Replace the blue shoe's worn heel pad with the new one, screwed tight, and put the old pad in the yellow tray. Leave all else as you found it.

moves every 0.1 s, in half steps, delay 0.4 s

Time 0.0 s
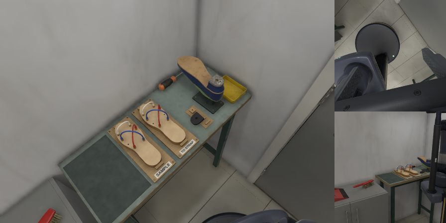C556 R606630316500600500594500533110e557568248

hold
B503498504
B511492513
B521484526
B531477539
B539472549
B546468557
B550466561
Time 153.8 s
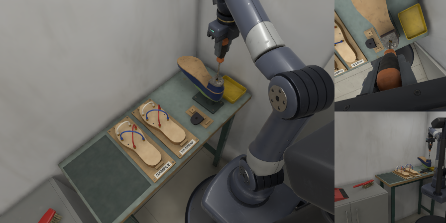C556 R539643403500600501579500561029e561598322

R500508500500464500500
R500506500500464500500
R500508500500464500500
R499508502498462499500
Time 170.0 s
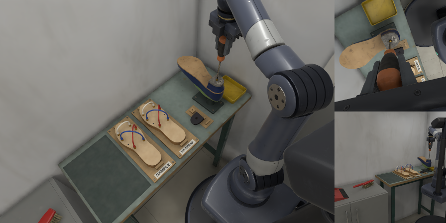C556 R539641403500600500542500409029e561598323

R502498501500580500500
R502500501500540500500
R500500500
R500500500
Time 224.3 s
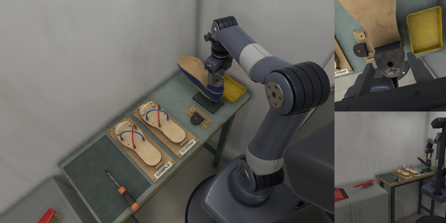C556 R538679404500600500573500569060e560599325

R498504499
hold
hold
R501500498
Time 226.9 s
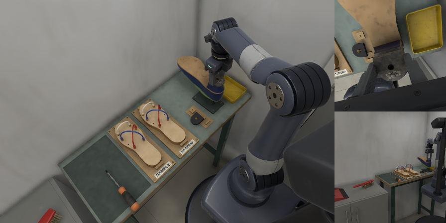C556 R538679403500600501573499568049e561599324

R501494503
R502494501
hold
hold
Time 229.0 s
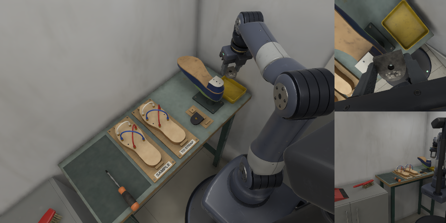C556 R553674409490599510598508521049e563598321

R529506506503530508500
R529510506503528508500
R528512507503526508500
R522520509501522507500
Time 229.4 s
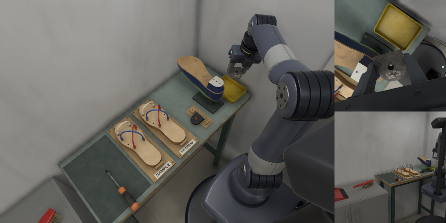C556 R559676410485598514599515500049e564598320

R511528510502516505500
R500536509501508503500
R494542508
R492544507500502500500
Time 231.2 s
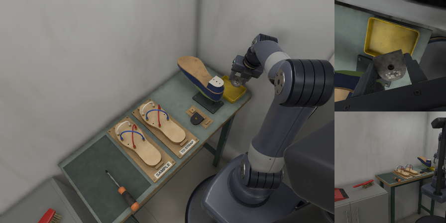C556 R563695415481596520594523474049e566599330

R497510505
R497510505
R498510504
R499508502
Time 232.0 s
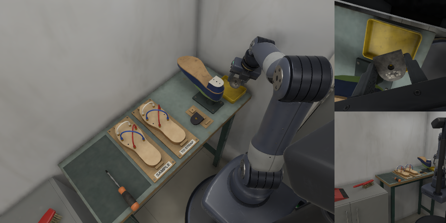C556 R562700417481596520594524474049e566600333

R499510502
R500510504
R500510504
R498510504
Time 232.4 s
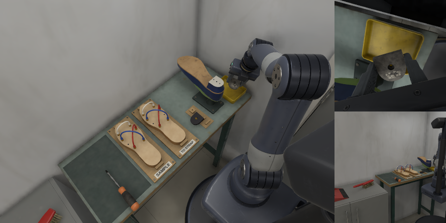C556 R562702418481596520594524474049e566600335

R497510501
R497510501
R497510501
R497510501
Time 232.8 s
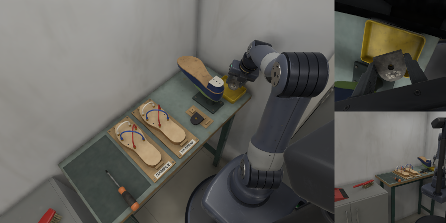C556 R562705418481596520594524474049e566601337

R499510502
R499510502
R499510502
R497508501
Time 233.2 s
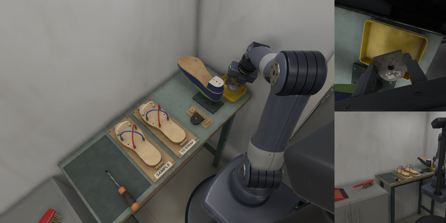C556 R561707419481596520594524474049e566601338

R497508501
R499510502
R499510502
R497508501
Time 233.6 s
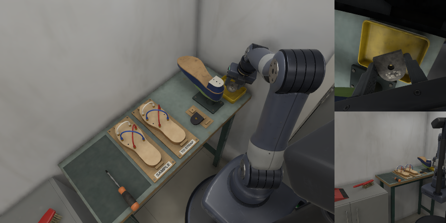C556 R561709419481596520594523474049e566602340

R497508501
R499510502
R498510504
R498510504
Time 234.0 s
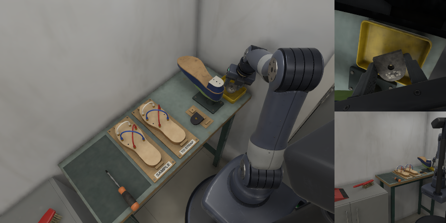C556 R560711420481596520594523474049e566602342

R498512504
R498512504
R498510504
R497508501
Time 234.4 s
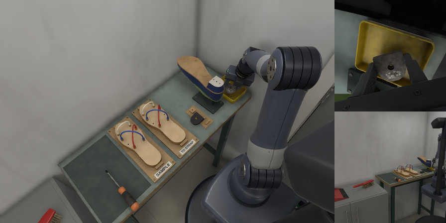C556 R560714420481596520594523474049e566603344

R497508501
R499508502
R499510502
R499510502
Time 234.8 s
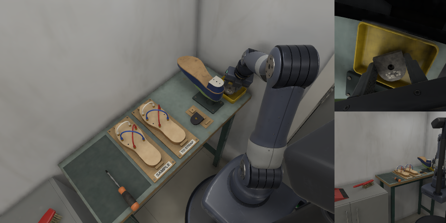C556 R559716421481596520594524474049e566604346

R499506502
R500502500
hold
R500500500
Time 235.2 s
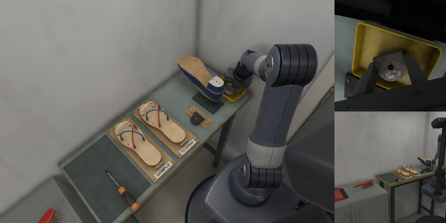C556 R559719422481596520594524474049e566605348

R500500500
hold
R501500498500500500514
R501500498500500500509
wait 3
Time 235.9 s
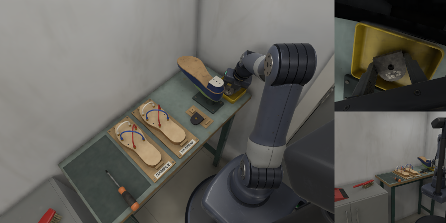C556 R559719422481596520594523474049e566605348

hold
R502486496
R505470494
R509452491
R511444488
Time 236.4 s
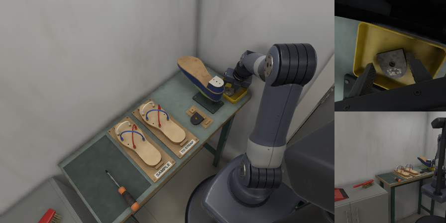C556 R559719422482596520594523474057e566605348

R511440483
R510436480
R512436481
R514438482
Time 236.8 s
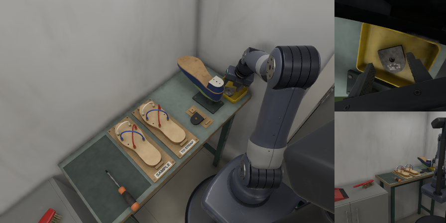C556 R560711420481596520594523474058e566602341

R514436482
R510436480
R509438482
R509436482
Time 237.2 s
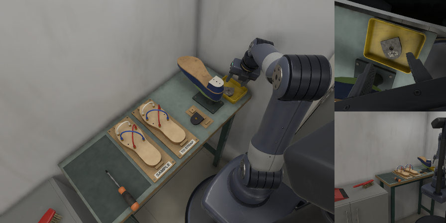C556 R563697416481596520594523474058e566599330

R506442480
R497448480497504501500
R481460479494510499500
R466472478493514496500
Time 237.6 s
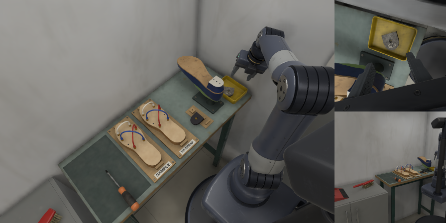C556 R565683412481596520594524474058e565598321

R454482476491516495500
R448486473488518496500
R442486473488520496500
R441488474491520495500
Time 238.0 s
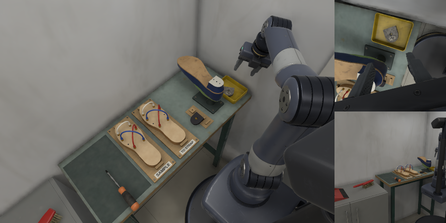C556 R564674408482597519593523470058e564598316

R441492474491518495500
R444498473494518495500
R447508473496518494500
R445512472498516495500
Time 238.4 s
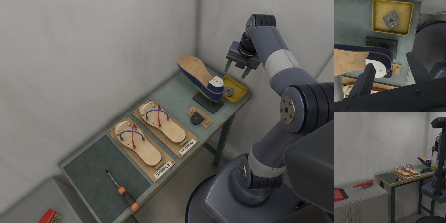C556 R553670403488598514588517456058e564598312

R446510470499516493500
R446508465497516492500
R446510465497516492500
R448514469499516493500
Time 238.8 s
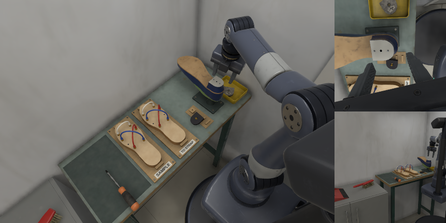C556 R539670396496599511581510442058e565598310

R448518469499516493500
R454522472499514493500
R464534479501512494500
R475544487500510496500
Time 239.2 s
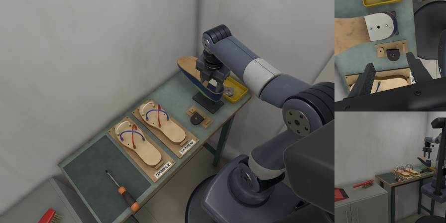C556 R527673388504599510574504433058e565598311

R485554490502508496500
R492558494505508496500
R494562495505506496500
R496564495505506496500
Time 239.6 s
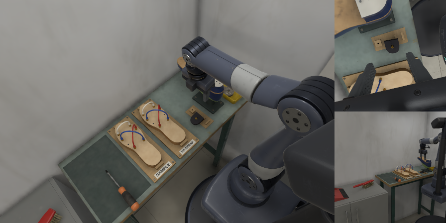C556 R518678383510599510567501426058e563598313

R500566496
R505562498501502498500
R508562502501502498500
R509562505
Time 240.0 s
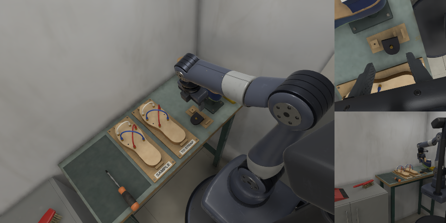C556 R516690382514598511563500422058e559598318

R508548506
R506532505
R504514502
R503504499
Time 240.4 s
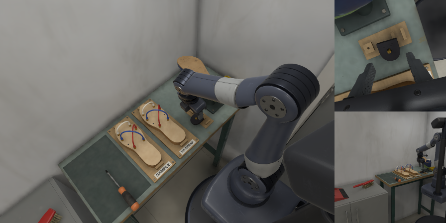C556 R516707381517598512561500420058e553599325

hold
hold
hold
R502502501
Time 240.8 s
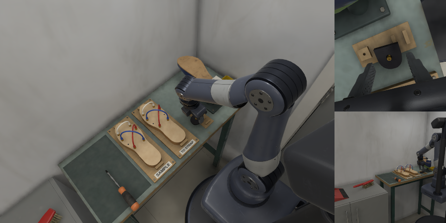C556 R518713382517598512561500420058e551600327

R502504501499500497500
R501506503500500496500
R500506504500500496500
R503508504498500495500
R503508504498500495500
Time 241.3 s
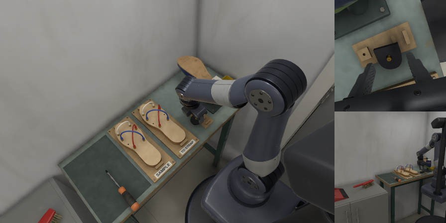C556 R518713382517598512561499420058e550600328

R503508504498500495500
R503506504498500495500
R504506502
R502508501499500497500
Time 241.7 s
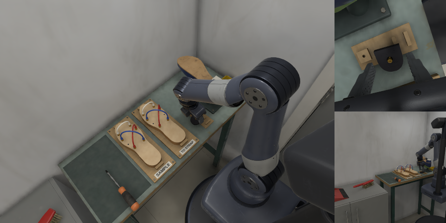C556 R518715383521597511561496421058e548601330

R504510502
R504510502
R504508500
R504506502
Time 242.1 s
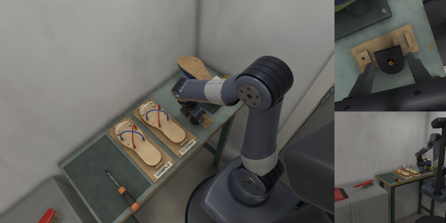C556 R518717383524596510560493421058e546602333

R504508502
R504508502
R504506500
R501500498
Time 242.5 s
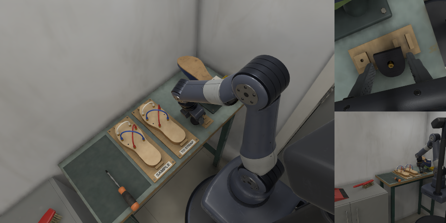C556 R519719384525596510560493421058e545602334

hold
hold
R502498501
hold
